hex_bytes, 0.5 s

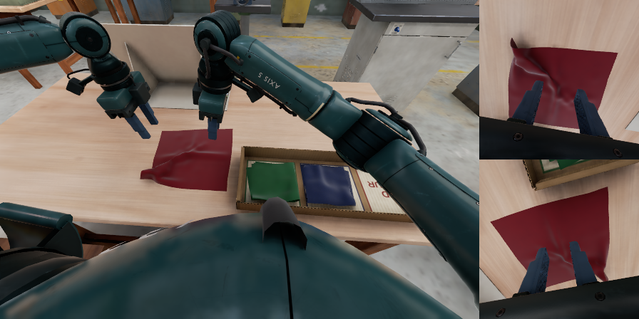R -65 316 344, -14 99 2, -9 0 -100, 30. L -238 321 359, 13 99 -1, 9 0 100, 44. Base. Head 10 52. Camera 440, 0 79 62, 100 0 0

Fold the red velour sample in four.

800800800800800800BAB97F47C9AE81A936818BB1800800800800800
